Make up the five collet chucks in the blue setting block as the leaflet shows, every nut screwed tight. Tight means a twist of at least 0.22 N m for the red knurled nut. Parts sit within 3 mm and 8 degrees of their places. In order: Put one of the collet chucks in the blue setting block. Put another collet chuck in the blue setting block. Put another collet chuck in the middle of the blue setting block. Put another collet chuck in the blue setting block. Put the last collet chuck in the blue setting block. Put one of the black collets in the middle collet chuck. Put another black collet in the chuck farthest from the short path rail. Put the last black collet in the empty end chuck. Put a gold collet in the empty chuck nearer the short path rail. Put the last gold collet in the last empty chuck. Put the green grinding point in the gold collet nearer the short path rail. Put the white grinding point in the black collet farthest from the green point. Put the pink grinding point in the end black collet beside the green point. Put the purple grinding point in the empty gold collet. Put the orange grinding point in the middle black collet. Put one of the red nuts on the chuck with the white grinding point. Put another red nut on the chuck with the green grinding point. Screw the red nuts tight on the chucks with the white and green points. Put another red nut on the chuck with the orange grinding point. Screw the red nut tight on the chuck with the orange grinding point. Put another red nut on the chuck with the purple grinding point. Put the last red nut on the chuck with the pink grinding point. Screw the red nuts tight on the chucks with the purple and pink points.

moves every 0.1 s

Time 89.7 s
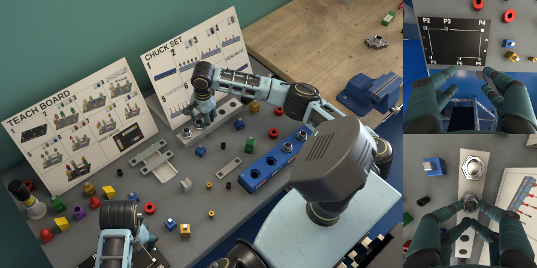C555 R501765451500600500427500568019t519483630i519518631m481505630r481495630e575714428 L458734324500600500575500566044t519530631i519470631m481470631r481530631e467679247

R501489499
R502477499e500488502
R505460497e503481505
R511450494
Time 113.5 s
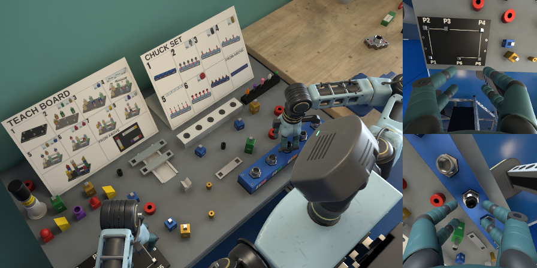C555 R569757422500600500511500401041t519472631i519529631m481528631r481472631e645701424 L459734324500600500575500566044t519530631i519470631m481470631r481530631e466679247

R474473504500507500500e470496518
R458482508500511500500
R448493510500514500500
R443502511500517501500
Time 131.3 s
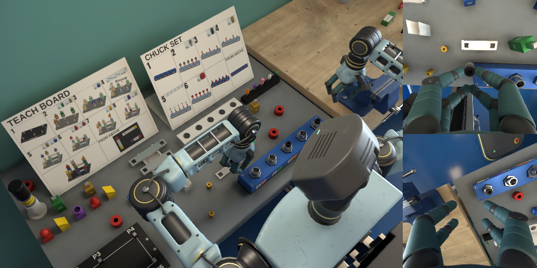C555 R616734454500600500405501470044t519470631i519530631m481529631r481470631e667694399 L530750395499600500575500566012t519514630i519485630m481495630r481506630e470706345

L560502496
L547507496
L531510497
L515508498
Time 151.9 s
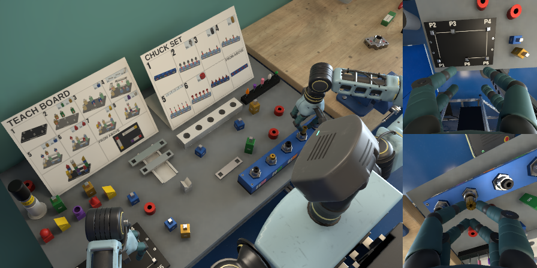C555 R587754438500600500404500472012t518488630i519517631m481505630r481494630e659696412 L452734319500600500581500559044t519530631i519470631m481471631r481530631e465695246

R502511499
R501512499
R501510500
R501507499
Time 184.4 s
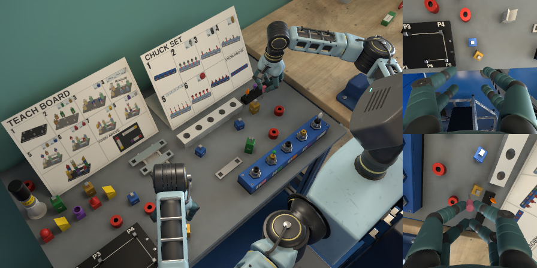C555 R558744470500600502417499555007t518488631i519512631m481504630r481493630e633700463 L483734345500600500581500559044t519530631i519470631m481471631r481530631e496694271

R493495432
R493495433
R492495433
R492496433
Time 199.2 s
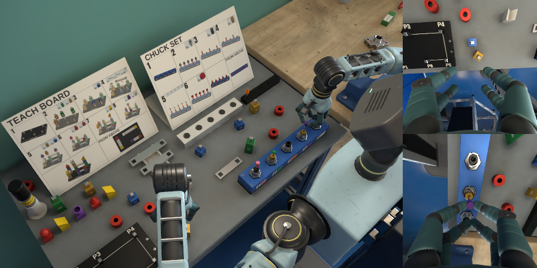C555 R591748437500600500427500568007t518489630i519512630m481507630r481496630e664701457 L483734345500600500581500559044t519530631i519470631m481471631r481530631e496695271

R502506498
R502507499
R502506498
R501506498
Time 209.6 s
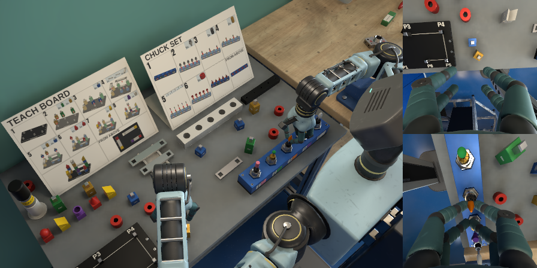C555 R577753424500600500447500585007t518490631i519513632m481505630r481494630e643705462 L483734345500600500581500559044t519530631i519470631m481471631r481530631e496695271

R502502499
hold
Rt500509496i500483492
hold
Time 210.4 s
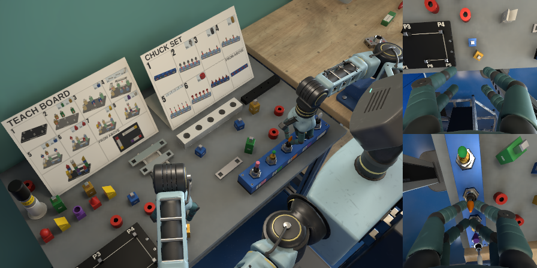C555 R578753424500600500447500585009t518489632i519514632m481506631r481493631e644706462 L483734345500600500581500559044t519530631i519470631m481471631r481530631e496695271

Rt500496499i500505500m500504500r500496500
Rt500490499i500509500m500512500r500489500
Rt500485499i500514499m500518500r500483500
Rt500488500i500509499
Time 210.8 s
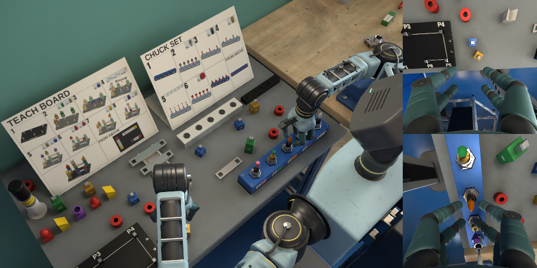C555 R578753424500600500447500585031t518478631i519524631m481519631r481481631e644706462 L483734345500600500581500559044t519530631i519470631m481471631r481530631e496695271

Rt500494500i500504499r500490500
Rm500505500
hold
R501494500
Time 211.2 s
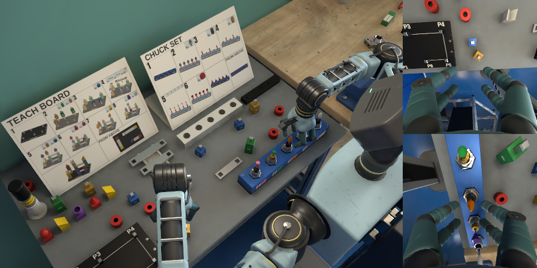C555 R578753424500600500447500585036t518474631i519526631m481525631r481475631e644706462 L483734345500600500581500559044t519530631i519470631m481471631r481530631e496695271

R501485500
R498474504501493500500
R494465512501482500500
R487470523500467500500e495484501
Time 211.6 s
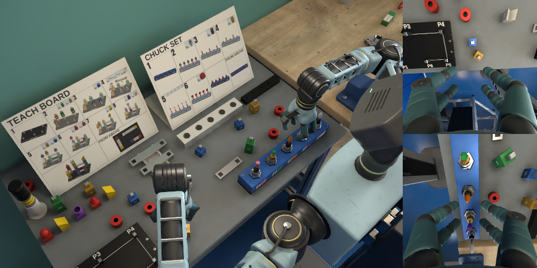C555 R576744426500600500437499577036t518474631i519526631m481526631r481474631e642702462 L483734345500600500581500559044t519530631i519470631m481471631r481530631e496695271

R481486533500453499500
R480505537500443499500
R482520534501438500500
R486530528501437500500
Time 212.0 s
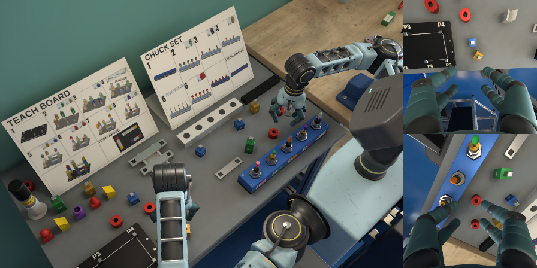C555 R569746439501600499402501519036t518474631i519526631m481526631r481474631e641702463 L483734345500600500581500559044t519530631i519470631m481471631r481530631e496695271

R490538520501437501500
R494543514501439500500
R496547509501441501500e500514498
R498545505501450501500
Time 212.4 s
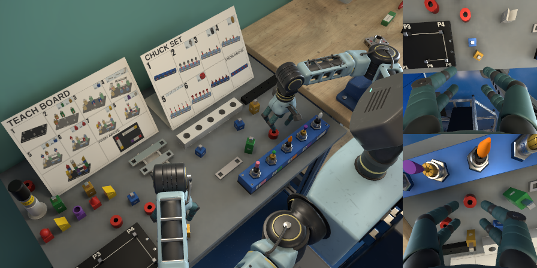C555 R566761444501600500415500448036t518474631i519526631m481526631r481474631e640707462 L483734345500600500581500559044t519530631i519470631m481471631r481530631e496695271

R500538502501463501500
R501526500500478500500
R501513500
hold
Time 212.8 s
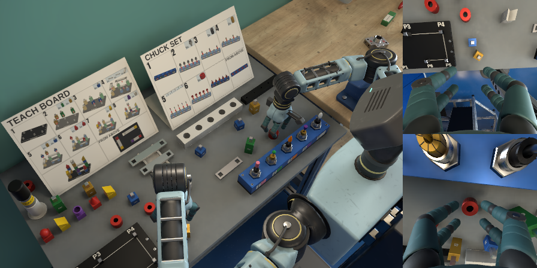C555 R566770444501600500431500427036t518474631i519526631m481526631r481474631e640710462 L483734345500600500581500559044t519530631i519470631m481471631r481530631e496695271

hold
hold
R501506499501500501500t500504500i500496500m500496500r500504500
R501513499
R502517499t500504500i500496500m500496500r500504500
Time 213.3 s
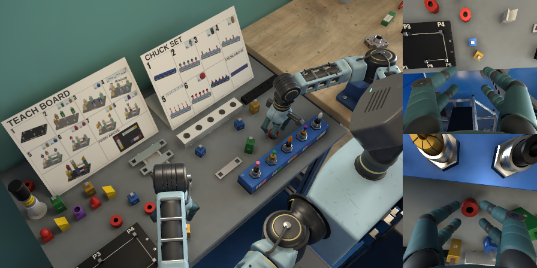C555 R566772444500600501432500427031t518477631i519524631m481524631r481477631e640711461 L483734345500600500581500559044t519530631i519470631m481471631r481530631e496695271

R502517500t500504500i500496500m500496500r500504500
R502512499t500504500i500496500m500496500r500504500
Rt500504500i500496500m500496500r500504500
R501501500t500504500i500496500m500496500r500504500
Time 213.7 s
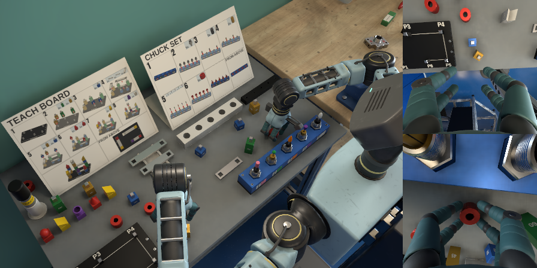C555 R566776444500600501432501427022t518481631i519520631m481519631r481481631e640713461 L483734345500600500581500559044t519530631i519470631m481471631r481530631e496695271

Rt500504500i500496500m500496500r500504500
Rt500504500i500496500m500496500r500504500
Rt500499500i500496500m500501500r500504500
Rt500501500i500499500m500498500r500501500
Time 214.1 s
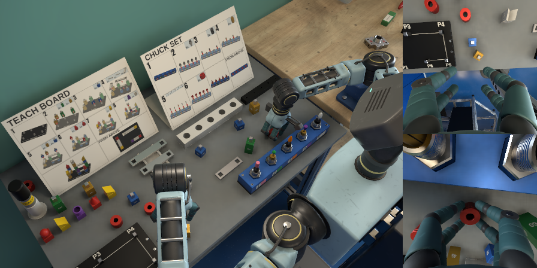C555 R566776444500600501432500427016t518484631i519517631m481517631r481484631e640713461 L483734345500600500581500559044t519530631i519470631m481471631r481530631e496695271

Rt500504499i500494498m500493498r500506498
Rt500508497i500490496m500487496r500510496
Rt500509497i500488495m500487495r500512495
hold
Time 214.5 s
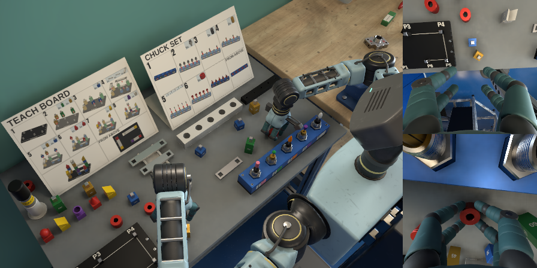C555 R566776444500600501431501427013t519486630i519515630m481515631r481485630e640713461 L483734345500600500581500559044t519530631i519470631m481471631r481530631e496695271

Rt500507497
R501498499
R501490499500496500500
R501479500500491500500
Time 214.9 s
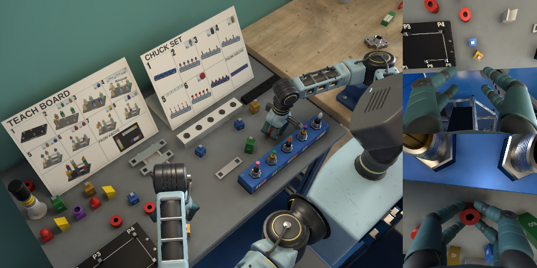C555 R566775444500600501432500426012t519487630i519514630m481515631r481485630e640713461 L483734345500600500581500559044t519530631i519470631m481471631r481530631e496695271

R503463500500478500500
R505450500499465500500
R510442500500452500500
R516440501500443500500e514472502
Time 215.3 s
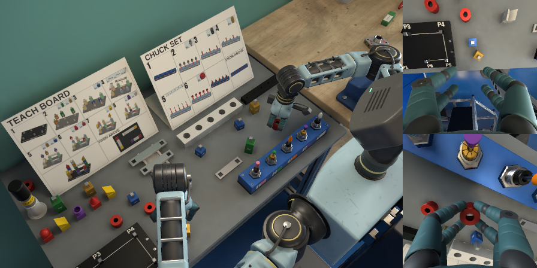C555 R567760444499600500464500407011t519487630i519514630m481515631r481485630e642707462 L483734345500600500581500559044t519530631i519470631m481471631r481530631e496695271

R525446501500438500500
R534454502500436499500
R545467503500436499500
R554480504500437499500
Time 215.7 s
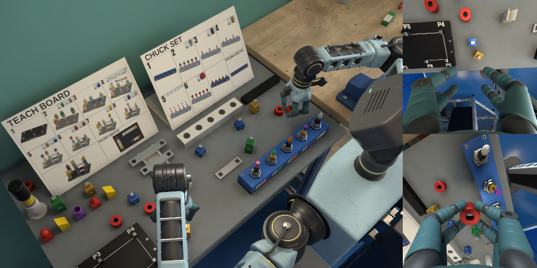C555 R578743445499600500539501408011t519487630i519514630m481515631r481485630e653699461 L483734345501600500581500559044t519530631i519470631m481471631r481530631e496695271

R560492504500442499500
R561499503500448499500
R549504502500461499500
R534508501500474499500
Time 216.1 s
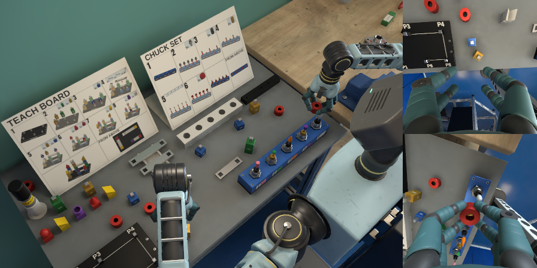C555 R598741446498600500586501450011t519487630i519514630m481515631r481485630e674698451 L483734345500600500581500559044t519530631i519470631m481471631r481530631e496695271

R518508500500486499500
hold
hold
R501500499500500499500
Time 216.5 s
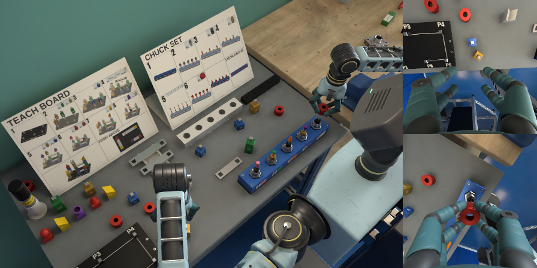C555 R602743446499600499592501461011t519487630i519514630m481515631r481485630e679698448 L483734345500600500581500559044t519530631i519470631m481471631r481530631e495695272

hold
hold
R502503500501500500500
R502508500
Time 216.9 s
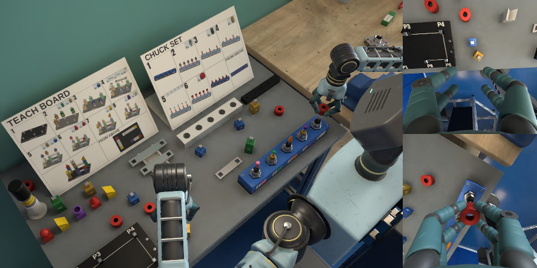C555 R602743446500600500592500461011t519487630i519514630m481515631r481485630e678698448 L483734345500600500581500559044t519530631i519470631m481471631r481530631e496695271

R502516500
R501521500
R501523500
R501522499
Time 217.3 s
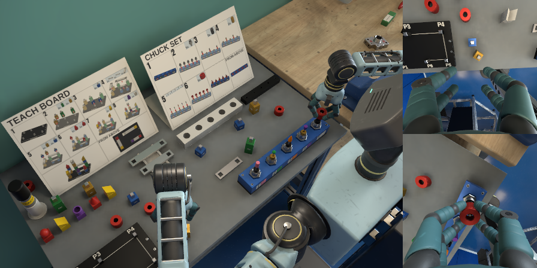C555 R603750446500600500592500461011t519487630i519514630m481515631r481485630e679700448 L483734345500600500581500559044t519530631i519470631m481471631r481530631e496695271

R501520499
R501517499
R501513500
R501510499
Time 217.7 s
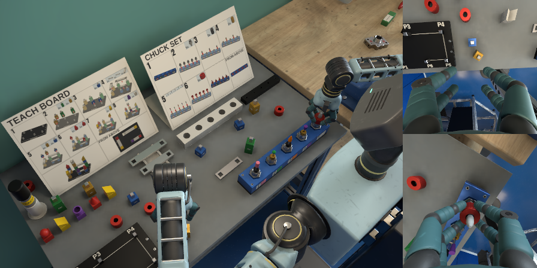C555 R603757446500600500592500461011t519487630i519514630m481515631r481485630e679701448 L483734345500600500581500559044t519530631i519470631m481471631r481530631e496695271

R501507499
R501505499
hold
hold
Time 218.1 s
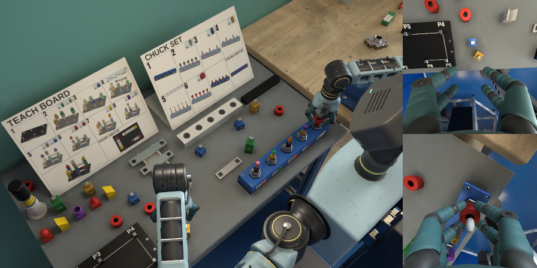C555 R602759446500600500592500461011t519487630i519514630m481515630r481485630e679701448 L483734345500600500581500559044t519530631i519470631m481471631r481530631e496695271

hold
hold
R502500500500522500500
R502500500500544500500
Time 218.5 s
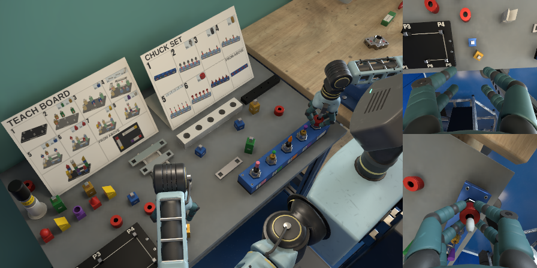C555 R602759446500600500589500455011t519487630i519514630m481515630r481485630e679701448 L483734345500600500581500559044t519530631i519470631m481471631r481530631e496695271

R502500500500560500500
R502500500500563500500
R502500500500564500500
R502500500500564500500e500497502
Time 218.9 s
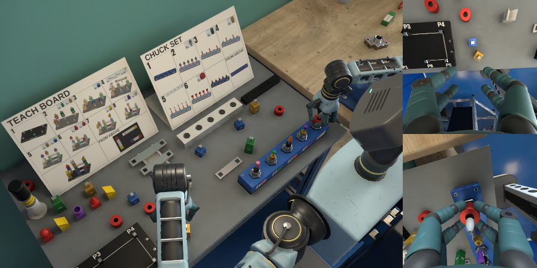C555 R603759446500600500535500406011t519487630i519514630m481515630r481485630e679701447 L483734345500600500581500559044t519530631i519470631m481471631r481530631e496695271

R502501500500565500500
R502500500500565500500
R502500500500565500500
R502500500500564500500
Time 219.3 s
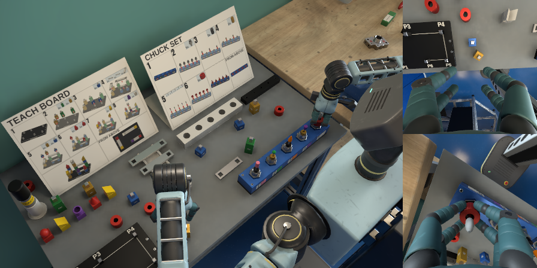C555 R603759446500600500458500409011t519487630i519514630m481515630r481485630e679701448 L483734345500600500581500559044t519530631i519470631m481471631r481530631e496695271

R502501500500564500500
R502501500500564500500
R502500499500564500500
R502500499500564501500
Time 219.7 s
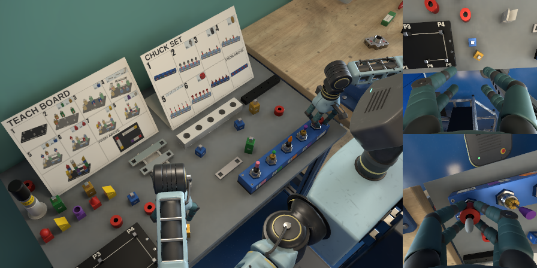C555 R603759446500600501406501466011t519487630i519514630m481515630r481486630e679701448 L483734345500600500581500559044t519530631i519470631m481471631r481530631e496695271

R502500499500565501500
R502500500499565501500
R501500500499565501500
R501501500500564501500
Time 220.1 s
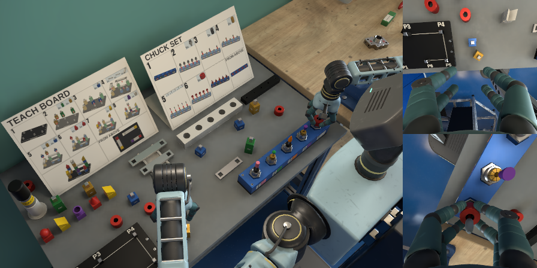C555 R603759446500600500410500543011t519487630i519514630m481515630r481486630e679701448 L483734345500600500581500559044t519530631i519470631m481471631r481530631e496695271

R501501499500564500500
R501500499500564500500
R501500500500564500500
R501500500500564501500e500498501
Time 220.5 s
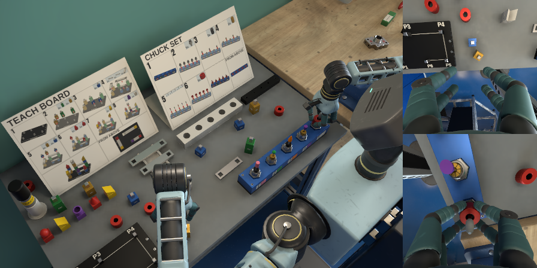C555 R602759446500600500467500595011t519487630i519514630m481515630r481486630e679702448 L483734345500600500581500559044t519530631i519470631m481471631r481530631e496695271

R501500500500564501500
R501500500500564501500
R502500500500564501500
R502500500500564501500
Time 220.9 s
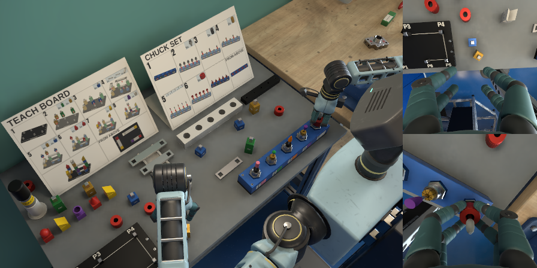C555 R602759446500600500544500590011t519487630i519514630m481515630r481486630e679701448 L483734345500600500581500559044t519530631i519470631m481471631r481530631e496695271

R501500500500564500500
R501501500500560500500
R501501500500542500500
hold
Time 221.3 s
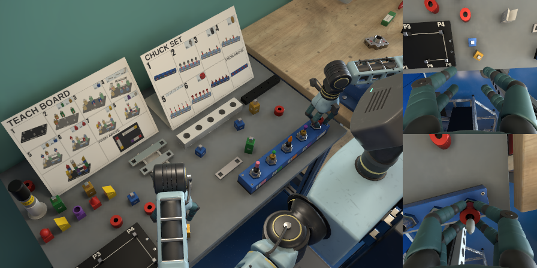C555 R602759446500600500592500539011t519487630i519514630m481515630r481486630e679701448 L483734345500600500581500559044t519530631i519470631m481471631r481530631e496695271

R502500500
R502500500500501500500
hold
L501498500t500496500i500504500m500503500r500496500
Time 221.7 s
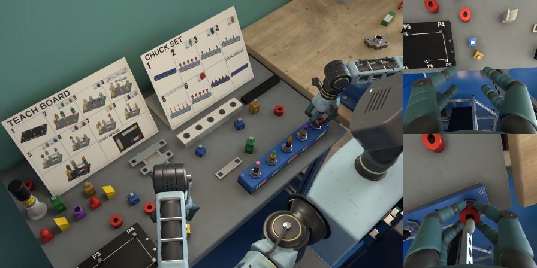C555 R602759446500600500594500533011t519487630i519514630m481515630r481486630e679701448 L483734345500600500581500559044t519530631i519470631m481471631r481530631e496695271

L498492501500499500500t500497500i500505500m500505500r500495500
L492488503500497500500t500497500i500504500m500503500r500497500
L478495507500494500500t500497500i500506499m500505499r500495499
L465507511500491500500t500500501i500501500m500500501r500500501
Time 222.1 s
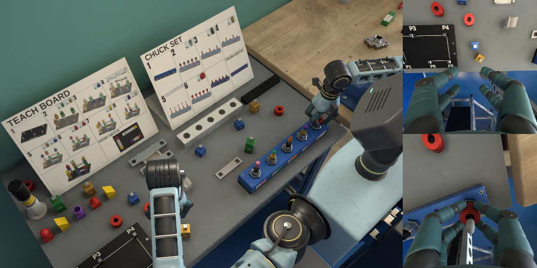C555 R602759446500600500594500533011t519487630i519514630m481515630r481486630e679701448 L478732346501600500578500563035t519526631i519475631m481475630r481525630e494695273

L457520513500487501500t500499500
L454527514500485501500
L453531514500483502500m500499500r500501500
L453533514500482502500i500499500
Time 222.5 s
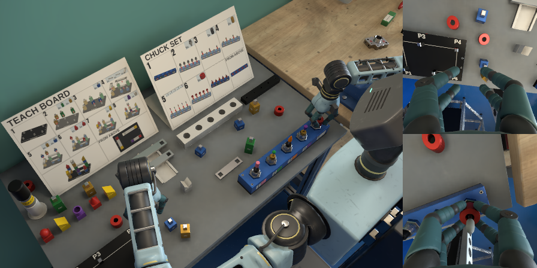C555 R602759446500600500594500534011t519487630i519514630m481515630r481486630e679701448 L461741352502600499565499576035t519525631i519475631m481474631r481526632e488697280

L453533515500481502500t500501500
L453533515501481502500
L454534514501482502500
L456536513501483502500
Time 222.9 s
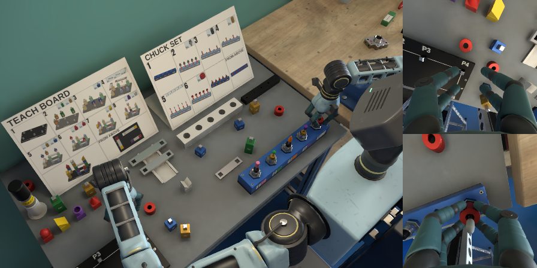C555 R602759446500600500594500534011t519487630i519514630m481515630r481486630e679701448 L444753357502600500546499589036t519526631i519474631m481474631r481526631e483701290

L463539511500485502500e489509527
L471540509500488502500
L482534505500492502500
L491526502500495502500
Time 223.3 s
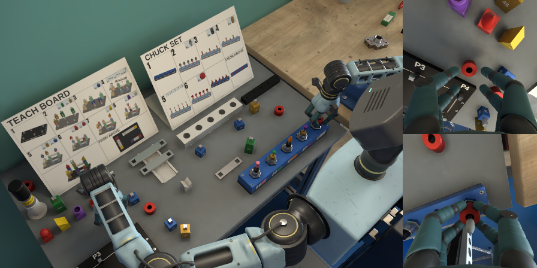C555 R602759446500600500594500534011t519487630i519514630m481515630r481486630e679701448 L434767360501600500533500594036t519526631i519474631m481474631r481526631e480704299

L497515500500497502500
hold
L501501500
hold
hold
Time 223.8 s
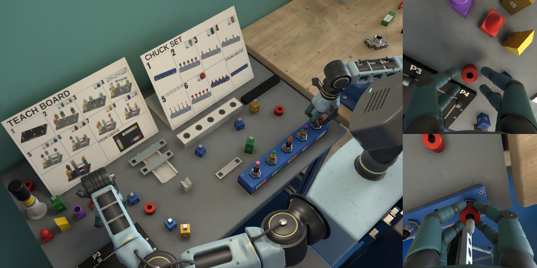C555 R602759446500600500594500534011t519487630i519514630m481515630r481486630e679701448 L434770361500600500531500595036t519526631i519474631m481474631r481526631e479705300

L502506500t500496500i500505500m500505500r500495500
L502512500501500500500
L502517500t500496500m500505500r500495500
L502516500t500496500i500505500m500505500r500495500
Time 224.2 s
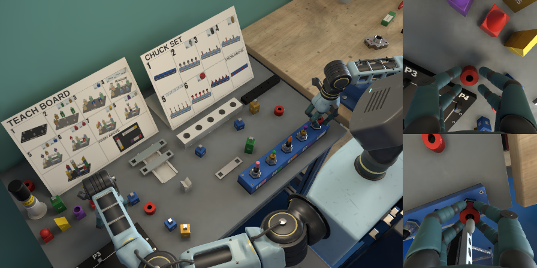C555 R602759446500600500594500534011t519487630i519514630m481515630r481486630e679701448 L434773361500600500531500595028t519523631i519478631m481478631r481522631e480706300

L502511500t500496500i500505500m500505500r500495500
L501505499500500501500t500496500i500505500m500505500r500495500
Lt500496500i500505500m500505500r500495500
Lt500496500i500505500m500505500r500495500
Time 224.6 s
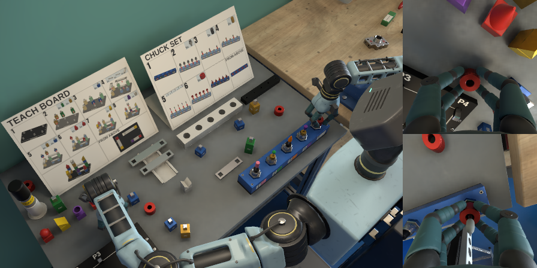C555 R602759446500600500594500534011t519487630i519514630m481515630r481486630e679701448 L434776361500600500531500595019t519518631i519483631m481483631r481517631e480707300

Lt500496500i500505500m500503500r500499500
Lt500499500i500502499m500503499r500497499
Lt500496498i500507497m500508497r500491497
L502497500t500495498i500509496m500510496r500489496
L502489500500499500500
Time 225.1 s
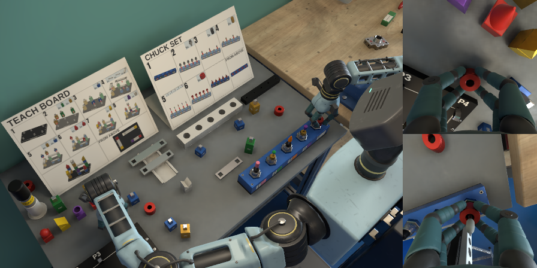C555 R602759446500600500594500534011t519487630i519514630m481515630r481486630e679702448 L434776361500600500531500595014t519516631i519485631m481486631r481514631e480707300

L502477500500497500500
L503461501500493500500m500507497r500492497
L506449502500489500500
L511440504500486500500t500495498i500509496m500508497r500491496
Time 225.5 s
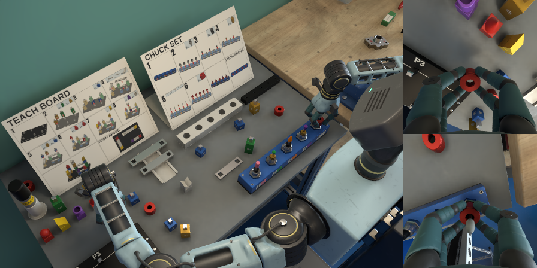C555 R602759446500600500594500534011t519487630i519514630m481515630r481486630e679701448 L435762361499600501522500597014t519516631i519485631m481486630r481514631e480704298

L517439506500483500500t500494498i500511496m500509497r500490496
L529446511499481499500t500493497i500512495m500511496r500488495
L541457516499479499500
L552473521499478499500
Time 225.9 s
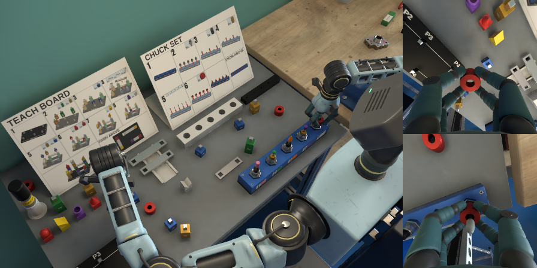C555 R602759446500600500594500534011t519487630i519514630m481515630r481486630e679702448 L445744365499600500499500600013t519515630i519486630m481487630r481514631e480701297

L558487523500477499500t499494498
L562495524500476499500
L563498525500474499500
L564499525500473498500
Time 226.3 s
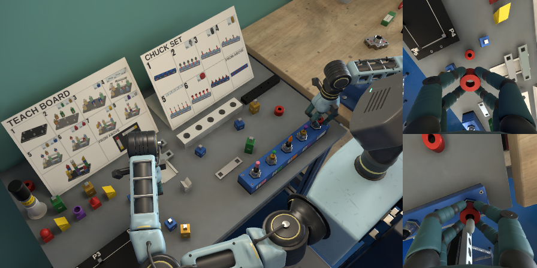C555 R602759446500600500594500534011t519487630i519514630m481515630r481486630e679702448 L467742374498600500469499595013t519515630i519486630m481487630r481514631e480701298

L564500525500473498500e494500520
L564500525500473498500
L563499525500473499500
L563499525500473499500
